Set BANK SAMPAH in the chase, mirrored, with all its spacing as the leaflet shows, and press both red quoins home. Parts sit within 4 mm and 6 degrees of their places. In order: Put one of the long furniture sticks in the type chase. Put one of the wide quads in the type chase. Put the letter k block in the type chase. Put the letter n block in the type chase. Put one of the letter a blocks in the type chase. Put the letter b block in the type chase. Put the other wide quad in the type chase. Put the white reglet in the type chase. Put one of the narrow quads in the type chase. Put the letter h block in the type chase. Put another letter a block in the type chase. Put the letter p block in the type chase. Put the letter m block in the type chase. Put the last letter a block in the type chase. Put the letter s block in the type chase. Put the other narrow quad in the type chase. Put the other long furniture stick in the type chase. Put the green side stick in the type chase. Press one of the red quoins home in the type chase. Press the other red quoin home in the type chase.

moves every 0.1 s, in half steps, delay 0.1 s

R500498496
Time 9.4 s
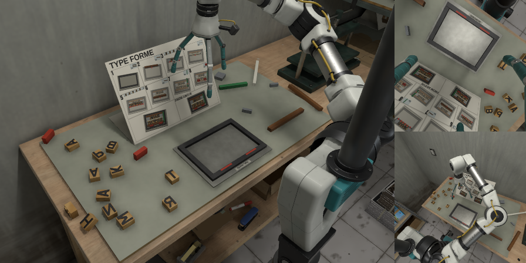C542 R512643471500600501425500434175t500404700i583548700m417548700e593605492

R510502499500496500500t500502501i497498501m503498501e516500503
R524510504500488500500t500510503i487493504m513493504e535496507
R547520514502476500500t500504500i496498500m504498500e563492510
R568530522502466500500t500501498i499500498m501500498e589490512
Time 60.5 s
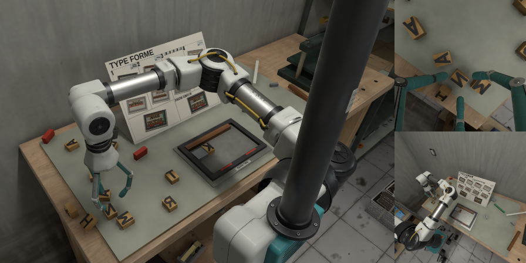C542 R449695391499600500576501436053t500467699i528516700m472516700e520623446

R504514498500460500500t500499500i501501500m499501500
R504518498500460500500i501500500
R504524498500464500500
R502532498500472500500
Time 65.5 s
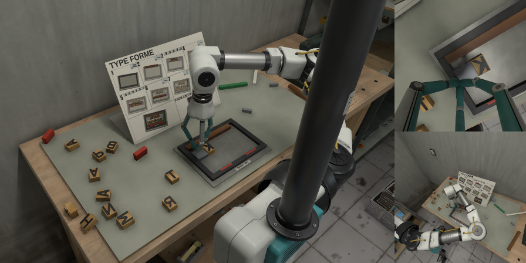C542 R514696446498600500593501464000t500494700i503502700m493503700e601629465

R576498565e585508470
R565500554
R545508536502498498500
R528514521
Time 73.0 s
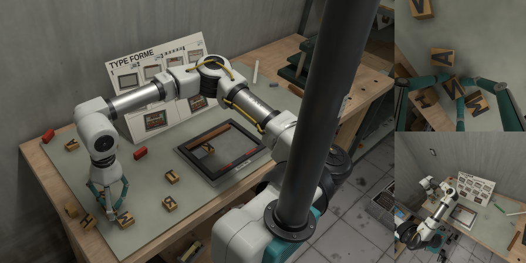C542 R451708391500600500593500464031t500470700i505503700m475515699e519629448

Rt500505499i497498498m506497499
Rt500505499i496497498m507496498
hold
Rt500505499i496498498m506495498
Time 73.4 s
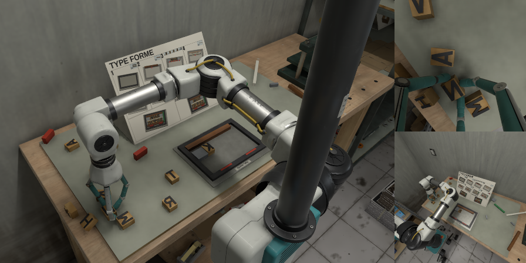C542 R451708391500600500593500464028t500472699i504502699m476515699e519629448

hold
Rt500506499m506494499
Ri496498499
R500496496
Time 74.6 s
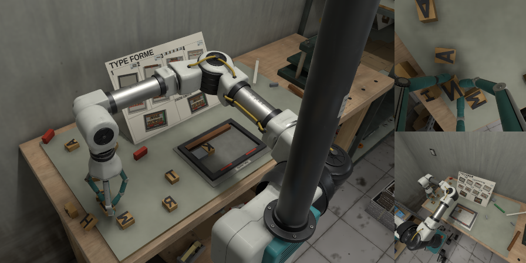C542 R451702391499600500593501464027t500472699i503502699m476515699e520626448

R500484498i495497498m509493497
R500488498
hold
hold
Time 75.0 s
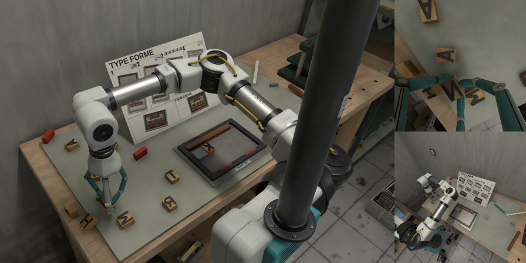C542 R451700391499600500593501464027t500473699i503502699m476515699e520624447

hold
R504482502
R513470509
R537468532
R563478552
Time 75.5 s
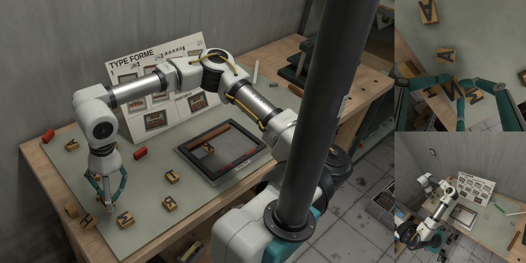C542 R451698392499600500593501464027t500473699i503502699m476515699e521623448

R580490568
R587498575
R587500575
R589502575e610504547
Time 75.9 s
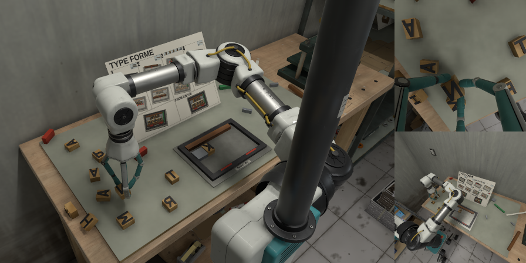C542 R463695402498600500593501464027t500473699i503502699m476515699e534623456

R588502573
R588502573
R588502573
R587500575
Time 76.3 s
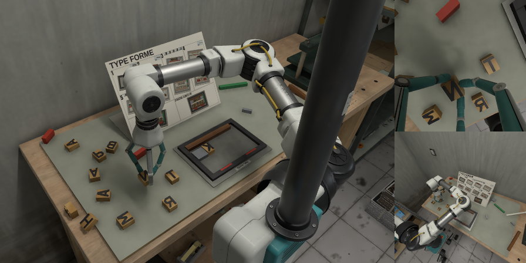C542 R478696415498600500593501464027t500473699i503502699m476515699e553623463

R587498575i495498498m509492497
R588498573
R588498573
R588498573
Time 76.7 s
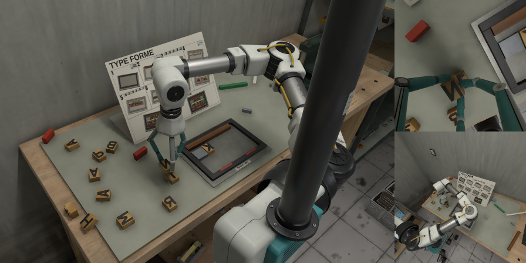C542 R492696428498600500593501464026t500473699i503502699m476515699e573626467

R587500575e621510493
R587500575
R589500575
R587498575
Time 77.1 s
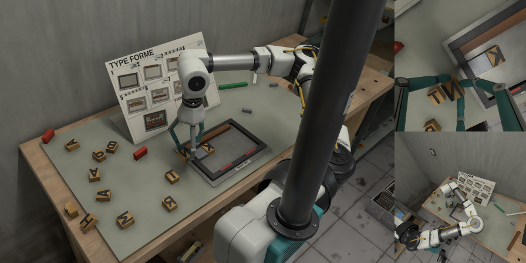C542 R507696440498600500593501464026t500473699i503502699m476515699e592627466

R587498575
R583498574
R576498565
R567502555
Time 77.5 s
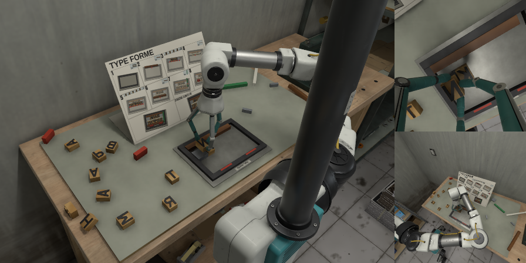C542 R522696453498600500593501464026t500473699i503502699m476515699e610630462

R547510537
R528518523
R513514509
R504508502
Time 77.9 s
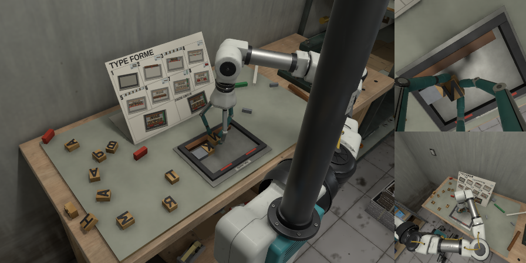C542 R531698461499600499593501464026t500473699i503502699m476515699e619632459

hold
hold
hold
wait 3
R498496496
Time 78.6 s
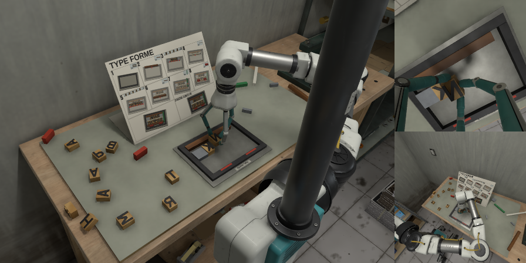C542 R532699462499600500593501464026t500473699i503502699m476515699e620633458

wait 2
R500500498500498500500
R500506500
R502512500
R500518500
R500520498
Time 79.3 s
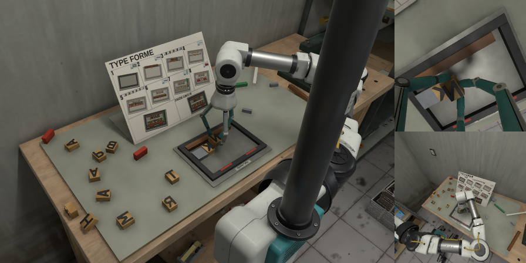C542 R531700462499600500594501465026t500473699i503502699m476515699e620633459

R498522498t500506499i496497498
R496518496
R497514494
R495508493
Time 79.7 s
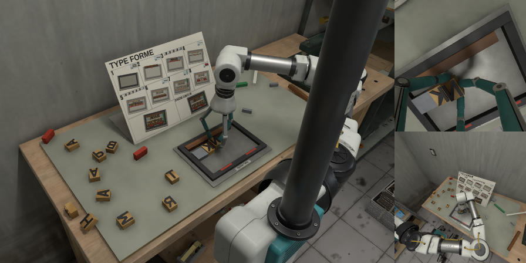C542 R531704462499600500594501465026t500472699i503502699m476515699e620634459

R495504491
R495500493
hold
hold
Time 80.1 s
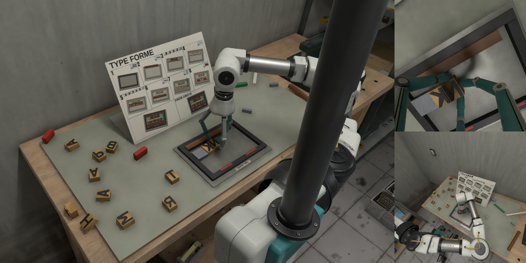C542 R531706462499600500594501465027t500472699i503502699m477515699e619634459

Rt500505499i497498499m506494498
Rt500502500i499499500m502498500
Rt500499500i501500500m499500500
Rt500498500i501501500m499500500
Rt500498500i501501500m498500500
Rt500498500i502501500m498501500
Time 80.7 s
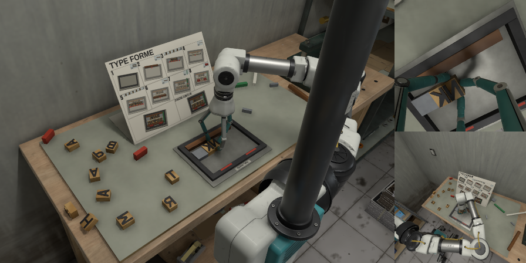C542 R531706462499600500594501465030t500471699i505503699m475516699e619634459

Rt500495500i506503500m495502500
Rt500490500i516509500m491505500
Rt500489500i519511500m493503500
Rt500488500i518510500m497501500
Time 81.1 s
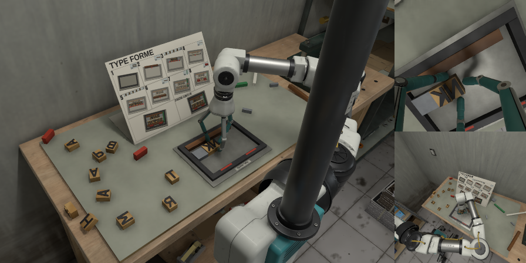C542 R531706461499600500594501465043t500468699i513508699m470518699e619634459

Rt500488501m501499500
Rt500488501m503498500
Rt500487501
hold
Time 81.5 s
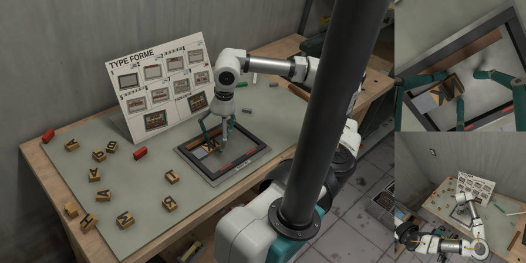C542 R531705461499600499594501465059t500464698i531518699m468519699e619634459

Rt500486502
Rt500486502
Rt500485502
Rt500485502
Rt500484501
R496490504
R496472504t500483501
R482454496502498498500t500483501e489480505
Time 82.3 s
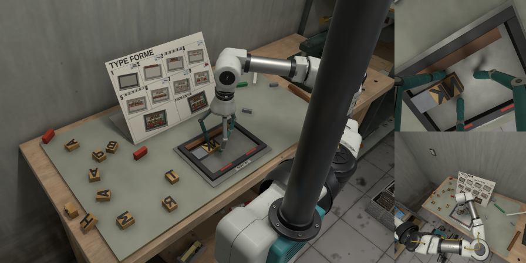C542 R531705461499600499594501466061t500461699i531518699m469518699e619634459

R463442484502492498500
R441448462502482498500t500509500
R420464448500476500500t500516499
R407482441500472500500t500501499
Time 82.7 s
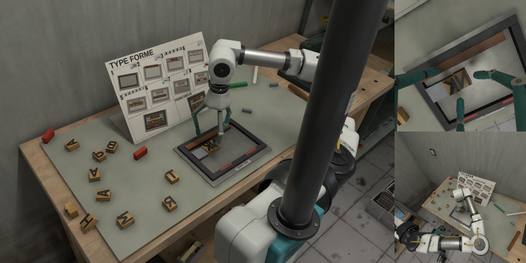C542 R525697458499600500596501471066t500453700i531518699m469518699e614631461

R401492439500470500500t500499500e401486527
R400496436500470500500t500505500
R400498436500470500500t500509500
R400498436500470500500t500501500i497498500m503498500
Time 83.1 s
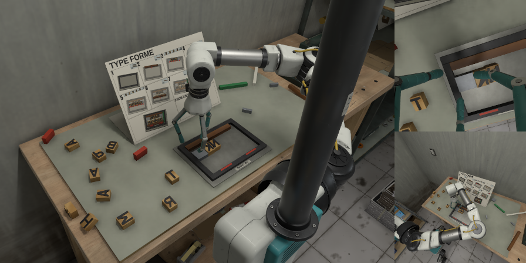C542 R509695449500600500599500488062t500459699i531518699m469518699e597628466

R400498436500470502500t500504499i492495498m508495498
R400498436500470502500t500502500i499500500m500499500e392492500
R398496434500470502500t500503500i505503501m495503501
R398496434500468502500
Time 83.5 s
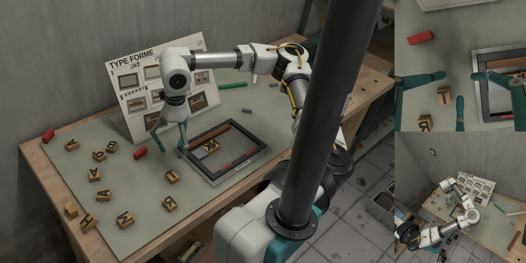C542 R492695439500600500600500505054t500463699i527516699m472515699e577627467

R398498434500468502500
R400500436500470502500
R400500436500470500500
R400498436502470500500
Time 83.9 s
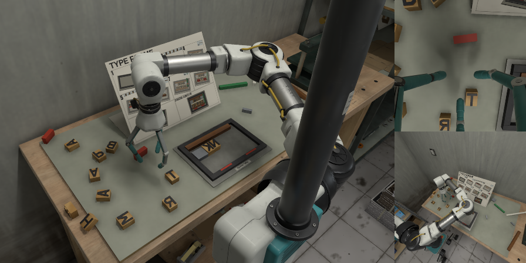C542 R475695429500600500597500523061t500463699i532518700m468518700e558626465

R398498436502470502500e395494462
R398498436500470502500
R400496436500470502500
R405496441500472502500
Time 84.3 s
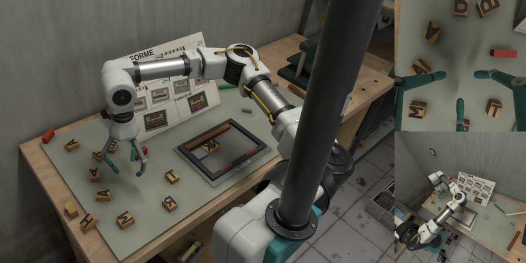C542 R458695419500600500592500540061t500463699i532518700m468518700e539625459

R415496446500474502500
R432498455500478502500
R447498465500484502500
R466498477502490502500
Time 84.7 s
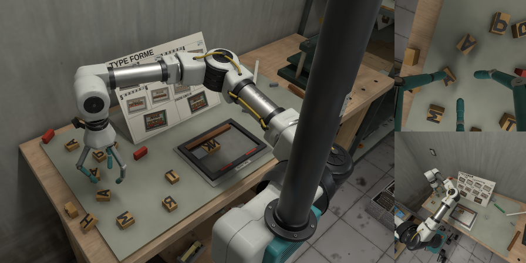C542 R444695410500600499585500552061t500463699i532518700m468518700e524625450

R481498486
hold
hold
hold
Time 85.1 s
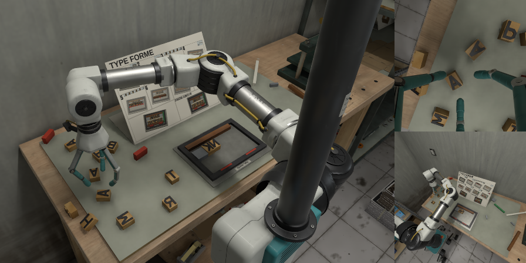C542 R441695408499600500583501555061t500463699i532518700m468518700e520625447

R502508496498500500500
R503520494
R505536492
R505548490
R505550490
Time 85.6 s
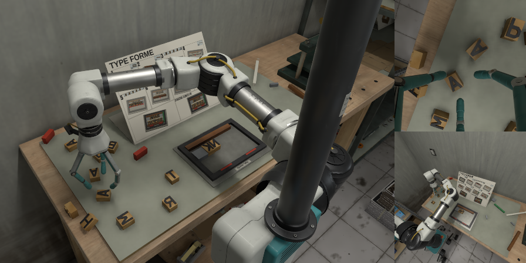C542 R441699408499600499583501555061t500463699i532518700m468518700e521627448

R503546494
R500534496
R500526496
R502516496
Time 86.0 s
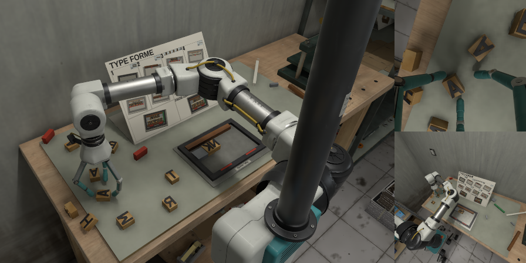C542 R442707407499600499583501555061t500463699i532518700m468518700e520631448

hold
R500500498
hold
hold
Rt500505500i495497500m504497500
